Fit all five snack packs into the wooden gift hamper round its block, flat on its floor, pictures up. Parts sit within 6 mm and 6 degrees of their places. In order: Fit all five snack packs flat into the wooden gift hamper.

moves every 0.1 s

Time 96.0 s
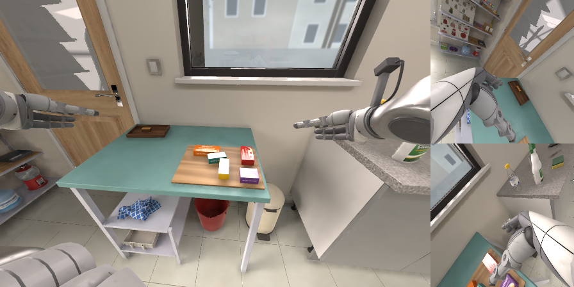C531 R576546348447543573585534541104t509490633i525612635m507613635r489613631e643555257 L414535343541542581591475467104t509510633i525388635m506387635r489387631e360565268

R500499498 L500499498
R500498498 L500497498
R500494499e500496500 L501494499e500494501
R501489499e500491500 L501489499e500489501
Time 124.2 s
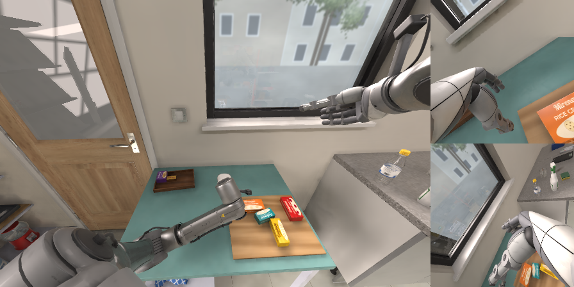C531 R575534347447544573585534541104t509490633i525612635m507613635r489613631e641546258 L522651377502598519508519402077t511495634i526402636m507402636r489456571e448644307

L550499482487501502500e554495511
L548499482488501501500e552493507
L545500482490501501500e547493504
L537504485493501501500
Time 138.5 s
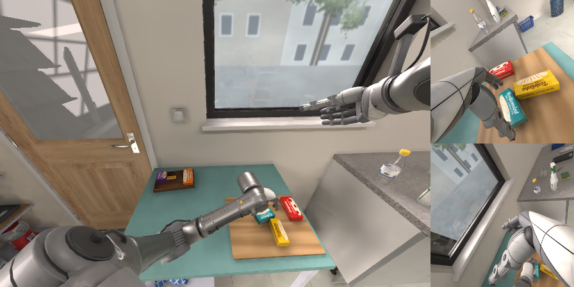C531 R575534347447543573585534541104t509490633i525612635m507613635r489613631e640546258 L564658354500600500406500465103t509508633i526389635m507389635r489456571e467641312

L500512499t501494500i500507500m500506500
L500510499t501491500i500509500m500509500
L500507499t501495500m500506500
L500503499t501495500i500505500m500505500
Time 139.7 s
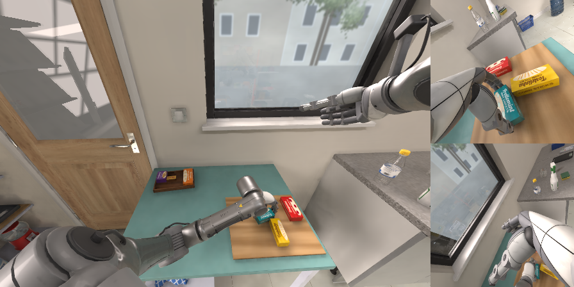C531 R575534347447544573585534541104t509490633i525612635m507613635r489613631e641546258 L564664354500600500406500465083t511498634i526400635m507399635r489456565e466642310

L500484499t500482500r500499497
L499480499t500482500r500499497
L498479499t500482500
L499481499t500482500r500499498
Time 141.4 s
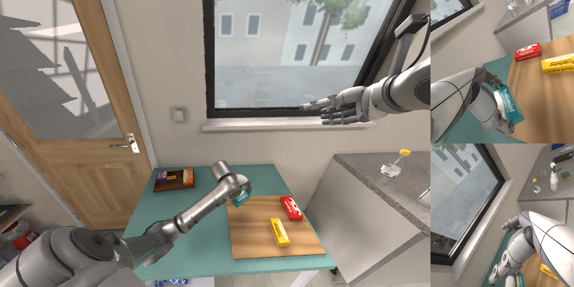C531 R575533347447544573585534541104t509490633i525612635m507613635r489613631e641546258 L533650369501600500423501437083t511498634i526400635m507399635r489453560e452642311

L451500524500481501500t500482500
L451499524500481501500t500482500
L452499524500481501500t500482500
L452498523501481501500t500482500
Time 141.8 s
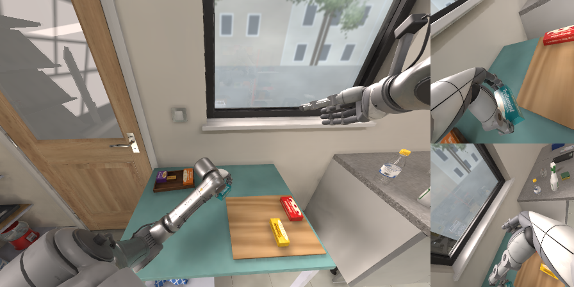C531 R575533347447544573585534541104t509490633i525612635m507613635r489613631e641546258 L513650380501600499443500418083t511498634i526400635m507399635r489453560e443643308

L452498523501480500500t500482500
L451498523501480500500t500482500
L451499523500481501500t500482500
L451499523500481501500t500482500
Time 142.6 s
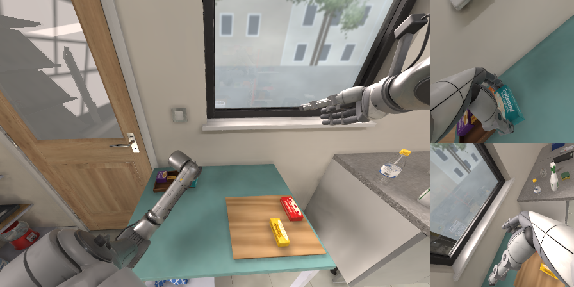C531 R575533347447544573585534541104t509490633i525612635m507613635r489613631e641546258 L470649400501600501498501400083t511498634i526400635m507399635r489453560e432641307

L452501524501483501500t500482500
L456501522500485501500t500482500
L463503519500489501500t500482500
L471506515501494500500t500482500
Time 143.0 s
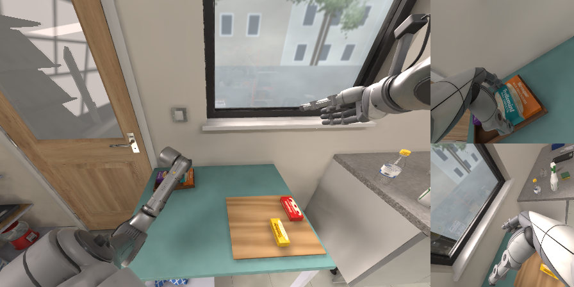C531 R575533347447544573585534541104t509490633i525612635m507613635r489613631e641546258 L452651410501600501517500401083t511498634i526400635m507399635r489453560e429639309

L481509509t500482500
L491509503t500482500
L497505500501500501500t500482500
Lt500482500
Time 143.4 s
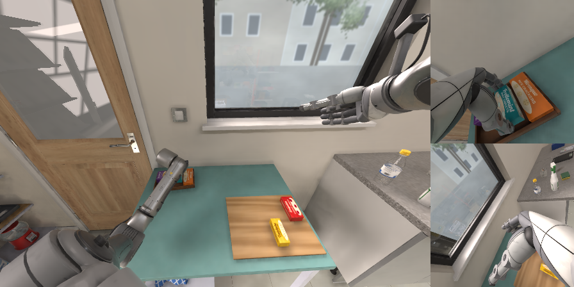C531 R575533347447544573585534541104t509490633i525612635m507613635r489613631e641546258 L448654412501600501517501402083t511498634i526400635m507399635r489453560e427638309

Lt500482500
Lt500482500
Lt500482500
Lt500482500
Lt500482500
L502498498t500482500
Lt500482500
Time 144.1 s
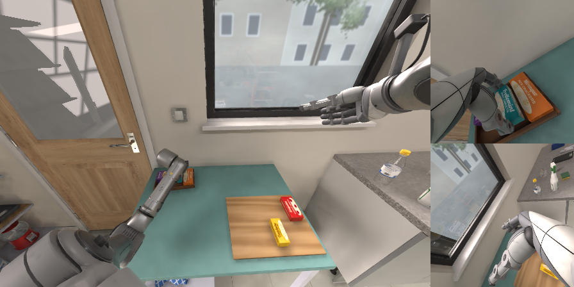C531 R575533347447544573585534541104t509490633i525612635m507613635r489613631e641546258 L448654411500600502517501402083t511498634i526400635m507399635r489453560e427639309

Lt500482500
Lt500482500
Lt500482500
L499500499t500482500
L498502500499500499500t500482500
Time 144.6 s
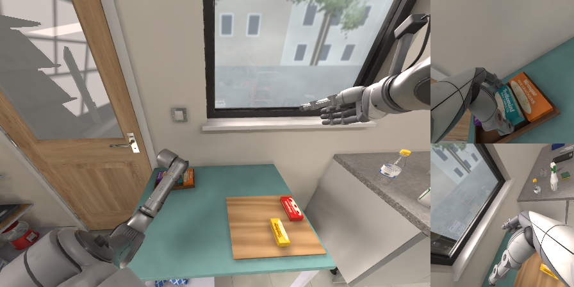C531 R575533347447544573585534541104t509490633i525612635m507613635r489613631e641546258 L448654412501600501517501402083t511498634i526400635m507399635r489453560e427639309

L498505500499500498500t500482500
L499506500t500482500
L501506499t500482500
L504504499t500482500
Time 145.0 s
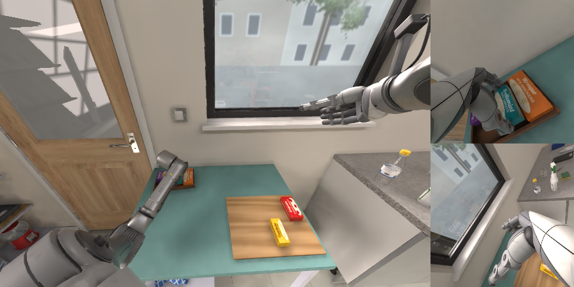C531 R575533347447544573585534541104t509490633i525612635m507613635r489613631e641546258 L448658412502600500517500402083t511498634i526400635m507399635r489453560e428639308

L504505499t500482500
L502508499t500482500
L501510498t500482500
L501511495t500482500
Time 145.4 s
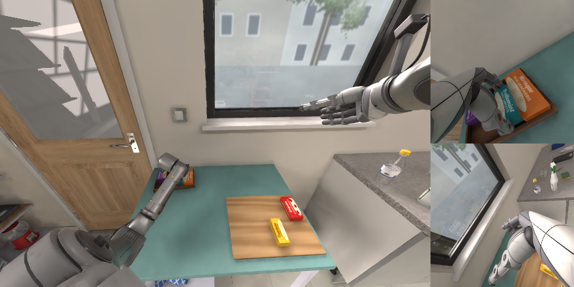C531 R575533347447544573585534541104t509490633i525612635m507613635r489613631e641546258 L449661412502600500517500402083t511498634i526400635m507399635r489453560e429640307

L501509494500500500500t500491501i499505501m500504500
L500506496t500501500i500500501m500501500
L500503499i500499500m500499500
hold
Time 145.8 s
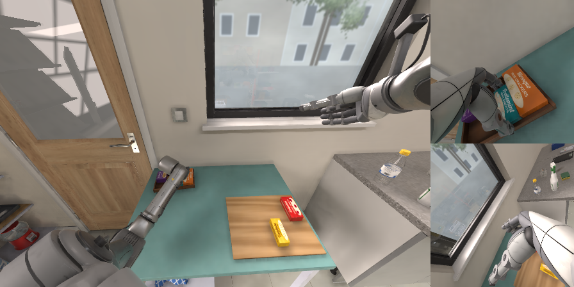C531 R575533347447544573585534541104t509490633i525612635m507613635r489613631e641546258 L449665411502600500517500402086t510501634i526398636m507398635r489453560e429641305

Lt500499500i500499499m500499500
Lt500500501i500499500m500499500
Lt500502500i500498500m500497500
L500498499t500503500i500497500m500497500
L500496499t499505500i500496500m500496500r500502504
L500490499t499505500r500503507
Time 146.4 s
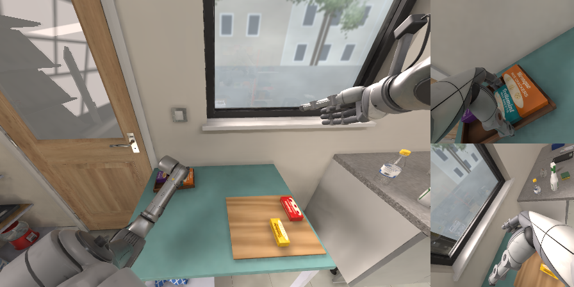C531 R575533347447544573585534541104t509490633i525612635m507613635r489613631e641546258 L449664411502600500517500402094t510504634i526394635m507394635r489454561e429641305

L501483498t500501500r500503507
L507475495501501500500t501496500i499505500m500504500r500502507
L518470491503502499500t501492500
L528473487506504498500t501491500i499504500m500505500r500500503e505503498
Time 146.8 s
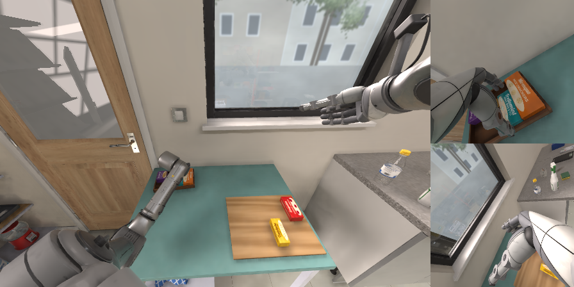C531 R575533347447544573585534541104t509490633i525612635m507613635r489613631e641546258 L453655409503600503516502401089t510502634i526397636m507396635r489457570e429640307

L536482484509507497500t501497500i500505500m500505500e506507489
L539490483511510496500t500497500m500505500
L538496483512512496500t500498500i500501500m500501500
L537499483512513497500t500491500i500503500m500503500r500500498
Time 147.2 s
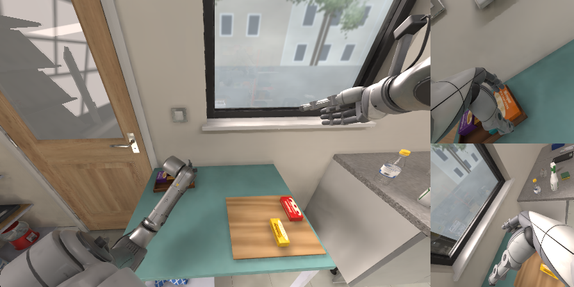C531 R575534347447544573585534541104t509490633i525612635m507613635r489613631e641546258 L469650404509598517503517402079t511496634i526401636m507401635r489457571e431645299

L539500482512514498500t500499500i500501500m500501500r500499500
L541500482511515499500t500497500i500503500m500504500r500500499
L544500482510515500500t499504500i500499500m499500500r500500501
L546500482510516501500m500499500
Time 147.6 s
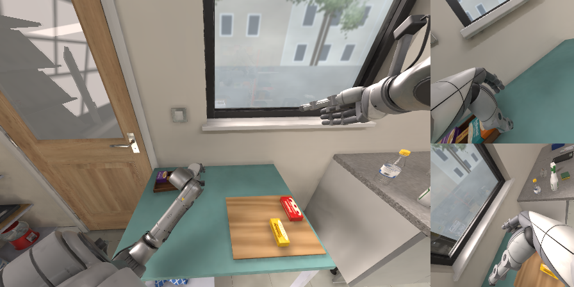C531 R575534347447544573585534541104t509490633i525612635m507613635r489613631e641546258 L484650398514595529485531406073t511493634i525403636m507403635r489456570e433648291

L547500481509516503500
L549500481507516504500
L551500481506517505500e506499508
L551500481505517505500e507498513
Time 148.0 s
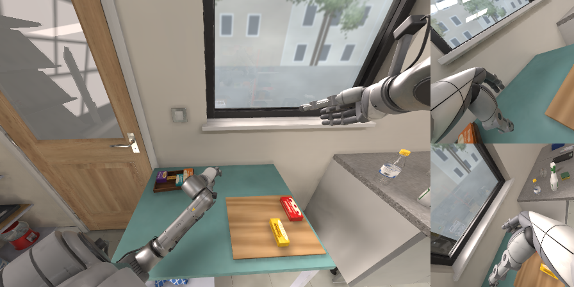C531 R575534347447544573585534541104t509490633i525612635m507613635r489613631e641546259 L508650390517591538459541419078t511496634i525402636m507402635r489456571e436649290

L550500481503517506500e510496518
L550500482501516507500e514494523
L551499483500517508500
L550498484498517508500
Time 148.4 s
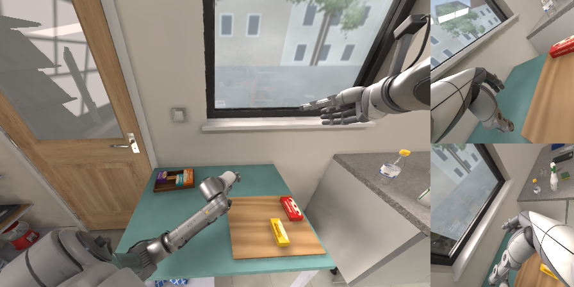C531 R575534347447544573585534541104t509490633i525612635m507613635r489613631e641546259 L530650382516592537436538433078t511496634i525402636m507402635r489456571e442647299

L549498484497516508500
L548498483496516508500
L547496483495517507500
L546497484494516507500
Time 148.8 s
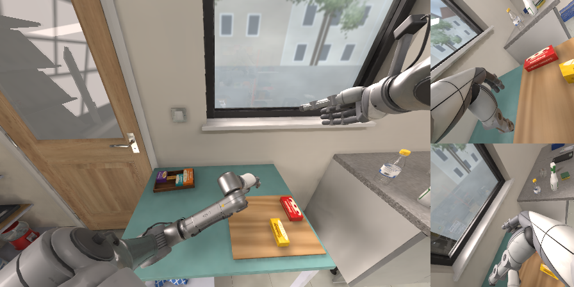C531 R575534347447544573585534541104t509490633i525612635m507613635r489613631e641546258 L551649375512595529418526449078t511496634i525402636m507402635r489456571e452642312

L545498485493516507500
L545499485493516507500
L545499485492516507500
L546498485491516506500
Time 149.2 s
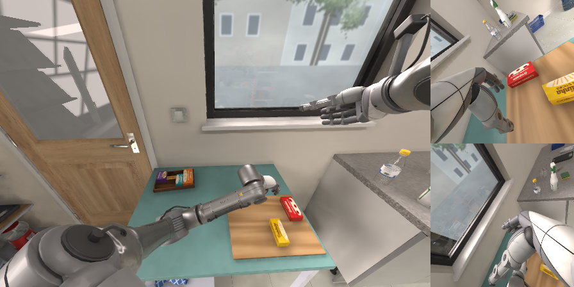C531 R575534347447544573585534541104t509490633i525612635m507613635r489613631e641546258 L571650368506598517406511468078t511496634i525402636m507402635r489456571e467633323

L544498485491516505500
L544499485492515504500
L544500486493513503500
L540502487494510502500e540476507
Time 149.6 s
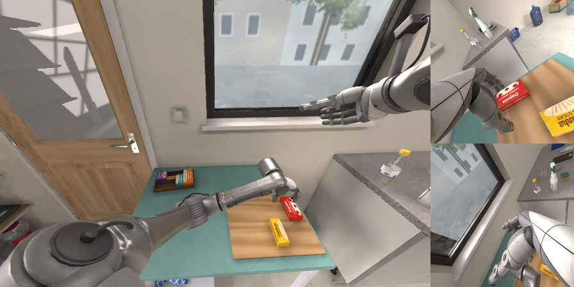C531 R575534347447544573585534541104t509490633i525612635m507613635r489613631e640546258 L590650362501600504401502489078t511496634i525402636m507402635r489456571e485623330

L533505488496506501500e528476509
L523507491498502500500e517480509
L513508496e509488506
L505507498499500499500e505495503
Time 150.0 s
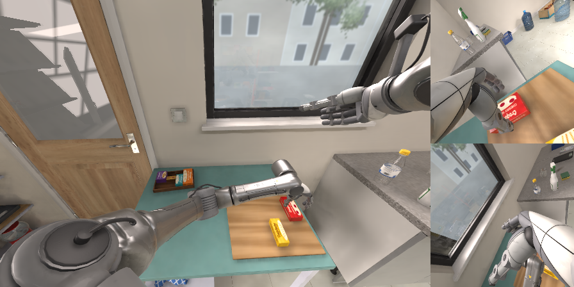C531 R575534347447543573585534541104t509490633i525612635m507613635r489613631e640546258 L601654358499600500400499495078t511496634i525402636m507402635r489456571e493615333

hold
hold
hold
L499499500
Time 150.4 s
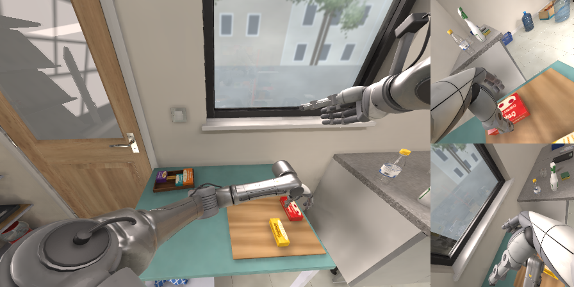C531 R575533347447543573585534541104t509490633i525612635m507613635r489613631e640546258 L602654358500600500400500495078t511496634i525402636m507402635r489456571e493615333

L499502500
L498506500
L498511500501500500500
L498514500
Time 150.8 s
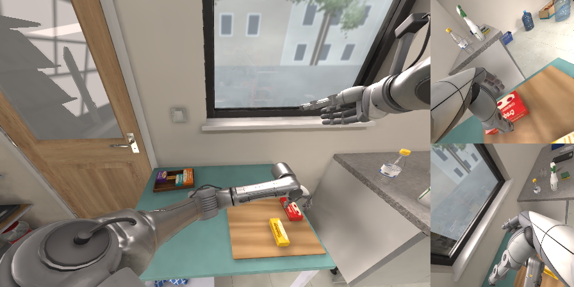C531 R575533347447543573585534541104t509490633i525612635m507613635r489613631e640546258 L602658358500600500400500495078t511496634i525402636m507402635r489456571e493615332

L498515500t500499500i500503500m500503500
L499512500t501496500i500506500m500507500
L499508500t501492500i500509500m500510500
L498504500t502491500i500510500m500511500
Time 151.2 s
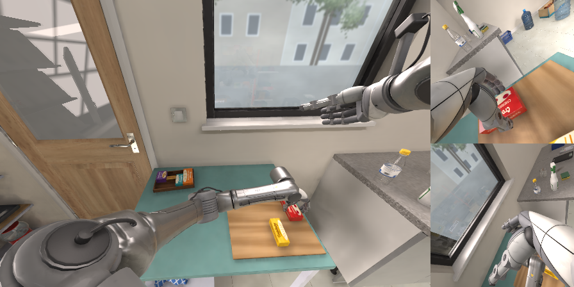C531 R575533347447543573585534541104t509490633i525612635m507613635r489613631e640546258 L601663358500600500400500495064t512490634i525410636m507410635r489456571e493617331

L498502499t502491500i500505500m500505500
Lt501493500i500505500m500505500
Lt500501500i500501500m500501500
Lt500496499i500504499m500505499r500500499
Lt500488498i500506499m499507498r500500497
Lt501483498i499507499m499508498
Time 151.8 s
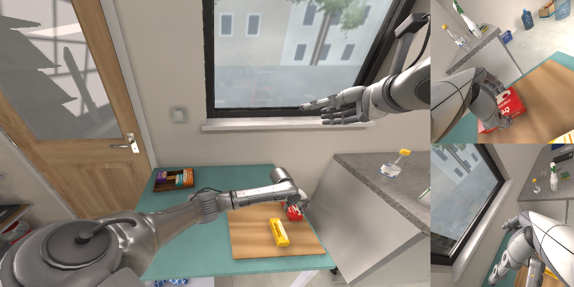C531 R575533347447543573585534541104t509490633i525612635m507613635r489613631e640546258 L601664358500600500400500495055t513486634i526415635m507415635r489456570e493618331

L499496499t501484498r500500497
L499492499t501482498i499509499m500510498r500500497
L499487499t501483498i500510499r500500497
L499482499t501483498r500500497
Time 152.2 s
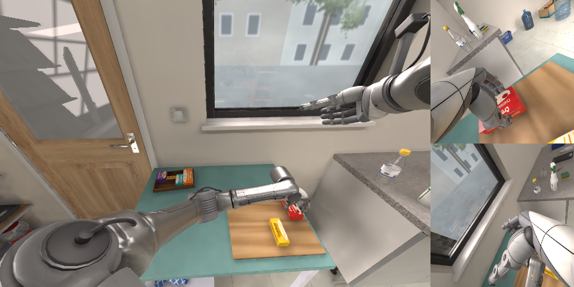C531 R575533347447543573585534541104t509490633i525612635m507613635r489613631e640546258 L601661358500600500400500495053t513485634i525416635m507416635r489456566e493617331

L499479499t500483498i500508499r500499497
L500478499t500484498m500509498r500499497
L500483499t500485498i499507499m500508498r500499497
Lt500486499i499506500m500508499r500499498
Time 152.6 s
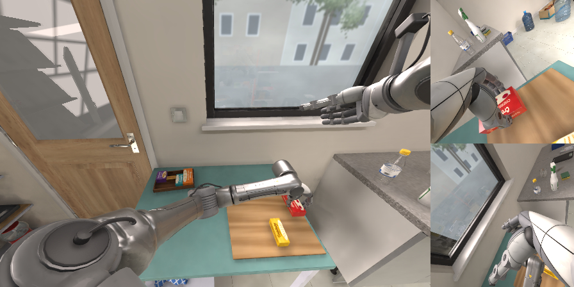C531 R575533347447543573585534541104t509490633i525612635m507613635r489613631e640546258 L602654358500600500400500495053t513486634i526416635m507416635r489455563e493614333

Lt500487499m499507499
Lt500487499r500498499
Lt500487498
Lt500488498i500505499
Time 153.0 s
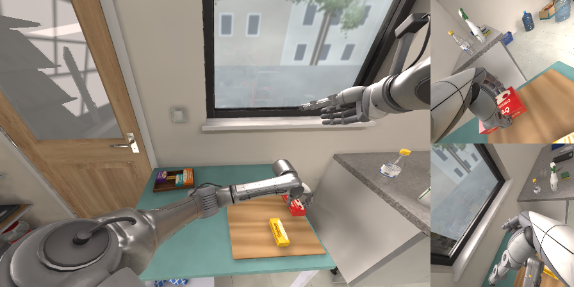C531 R575533347447543573585534541104t509490633i525612635m507613635r489613631e640546258 L602653358500600500400500495054t513486634i526416636m507416636r489453560e493614333

Lt500489499m500506499
L497498500t500489499
Lt500487499
Lt500486499
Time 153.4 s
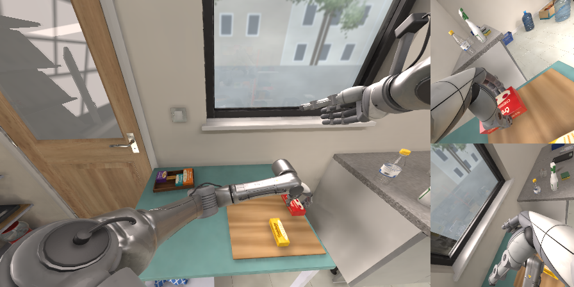C531 R575533347447543573585534541104t509490633i525612635m507613635r489613631e640546258 L601653358500600500400500495054t513486634i526416635m507416636r489453560e493614333

L499499499t500486499m500507498
Lt500487499i499506500
L498498499t500488499
L490495502t500488499
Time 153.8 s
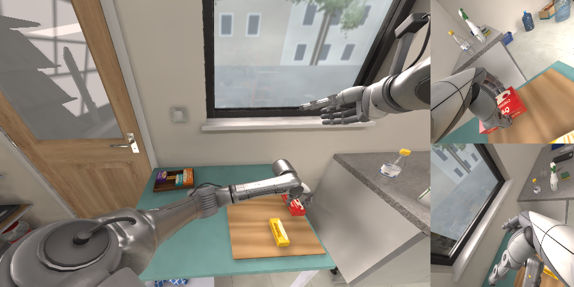C531 R575533347447543573585534541104t509490633i525612635m507613635r489613631e640546258 L601653358500600500400500495054t513486634i526416636m507416636r489453560e493614333

L480492506500499500500t500488499i499505499
L467491509500496500500t500488499m500506499
L456490510500493500500t500489499
L449492512500489500500t500488499
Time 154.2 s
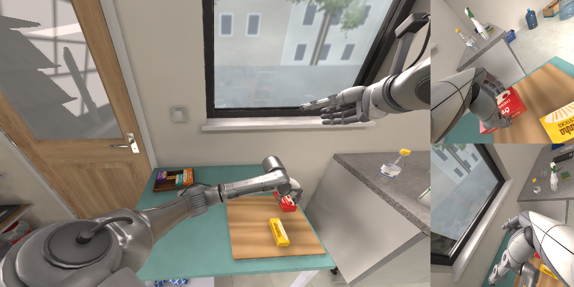C531 R575533347447543573584534541104t509490633i525612635m507613635r489613631e640546258 L588649362500600501401500489054t513486634i525416635m507416636r489453560e481617336

L446496512500486501500t500487498
L447499512500484501500t500487498m500507498
L448499513500483501500t500487499
L448499515500483501500t500487499
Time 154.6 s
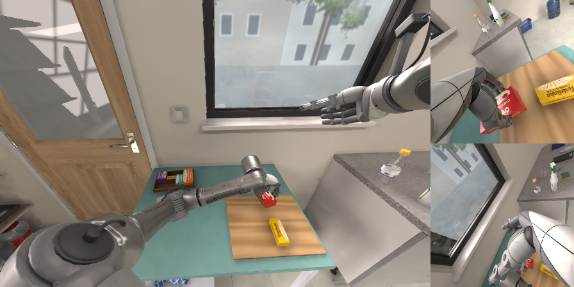C531 R575533347447543573584534542104t509490633i525612635m507613635r489613631e641546258 L569648366500600501405500470054t513486634i525416635m507416636r489453560e462624334

L448499516500483501500t500487499i500506500
L448500516500483502500t500487498m499507498
L447501515500483502500t500487498
L448500514500483501500t500488499
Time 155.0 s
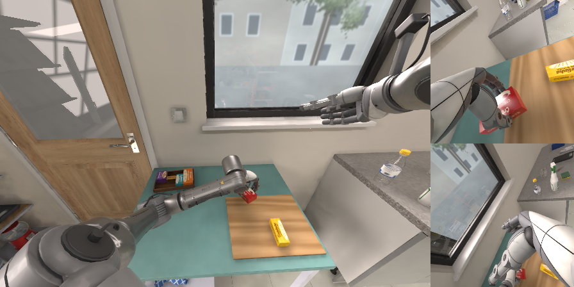C531 R575533347447544573584534541104t509490633i525612635m507613635r489613631e641546258 L544648374499600501417499444054t513486634i526416636m507416635r489453560e446627330

L448499514500482501500t500488499i499505499
L447499515500482502500t500488499
L447500516500483502500t500488499
L449499516500483502500t500487499
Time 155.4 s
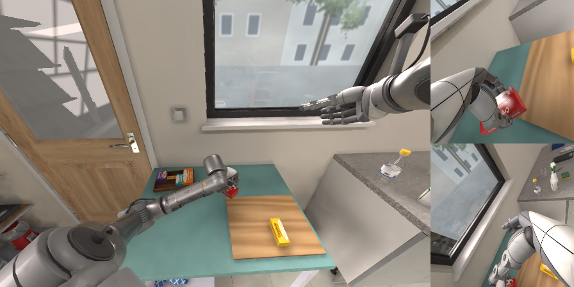C531 R575533347447544573584534541104t509490633i525612635m507613635r489613631e641546258 L524648380498600500432499427054t513486634i525417635m507417635r489453560e431628325

L450499515500483502500t500486499
L449499515500483501500t500485499i500506500
L448499515500482501500t500485498
L447499514500482502500t500487498i500506499
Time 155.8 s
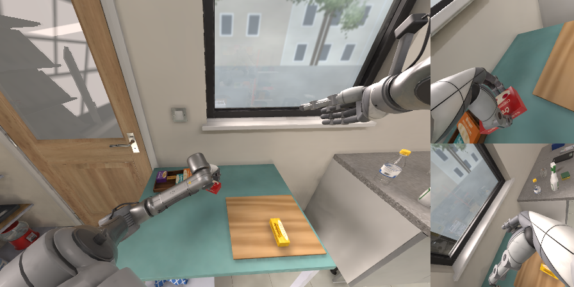C531 R575533347447544573585534541104t509490633i525612635m507613635r489613631e641546258 L499648387497600499456498410053t513486634i526416636m507416635r489453560e420628319

L448499514500483502500t499487499
L448500513500483502500t499488499i499505499
L448500512500483502500t499488499
L448499512500483501500t499486499
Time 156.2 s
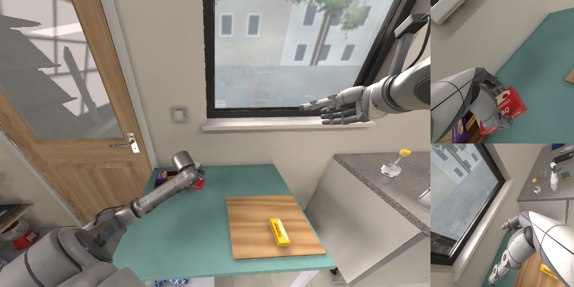C531 R575533347447544573585534541104t509490633i525612635m507613635r489613631e641546258 L476649393496600497480497402054t513486634i525417635m507416635r489453560e411627314

L448498512500483501500t500486499i500506500e484494492
L448499513500483502500t499485498e485493494
L448500513500483502500t499486498e488494495
L451501513500486501500t499487498e489494496
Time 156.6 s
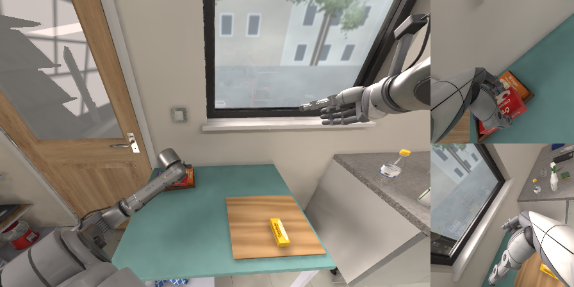C531 R575534347447544573585534541104t509490633i525612635m507613635r489613631e641546258 L454649399496600496505496400053t513486634i526416636m507416635r489453560e404624310

L455502513500489501500t499488499
L462503511500493501500t499488499i499505499
L470506508501497501500t499488499m500506499
L481508504501499501500t499488499
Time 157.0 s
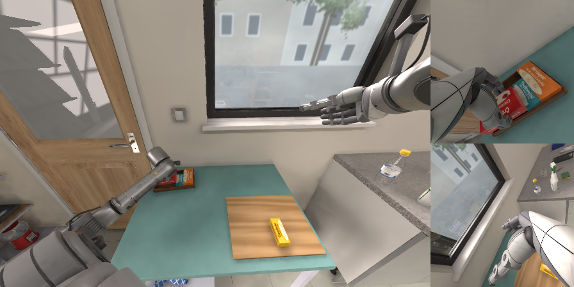C531 R575534347447544573585534541104t509490633i525612635m507613635r489613631e641546258 L437651404496600495516496401054t513486634i525417635m507416635r489453560e399622307

L491508501t499487499
L498505499t499486498m500507498
Lt499486498i500506499
Lt499487498
